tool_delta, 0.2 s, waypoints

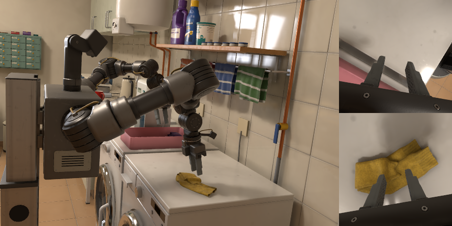R 146 453 1262, 22 97 10, 42 0 -91, 37. L -6 350 1645, 25 93 -28, -75 0 -66, 40. Base. Camera 1375, 2 18 98, 100 -8 0

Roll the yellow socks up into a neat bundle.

R501520505501495492496 L500500500 B500500500
